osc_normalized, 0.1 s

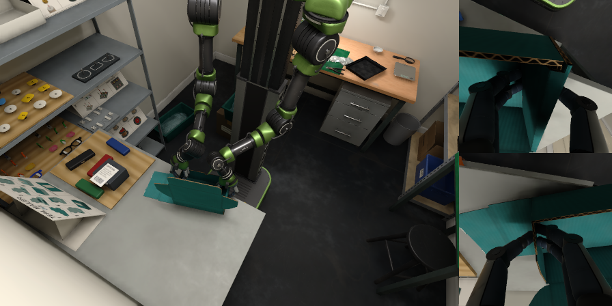R 464 -148 855, 21 5 -98, -23 97 0, 0, tips 0 -7 145, 12 7 146, -12 6 145. L 412 94 822, 18 3 -98, -29 96 -2, 36, tips 0 25 146, 12 -30 147, -12 -28 147. Base. Camera 959 331 1979, -55 -24 -80, -48 88 6

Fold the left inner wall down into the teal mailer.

[0.000, 0.000, 0.000, 0.000, 0.000, 0.000, 1.00, 0.000, 0.000, 0.000, 0.000, 0.000, 0.000, 0.000, 0.000, 0.000, 0.000, 0.000, 0.000, 0.000, 0.000, 0.000, 0.51, 0.000, -0.008, 0.000, 0.000, 0.000, 0.000, 0.000, 0.000, 0.000, 0.000, 0.000, 0.000]
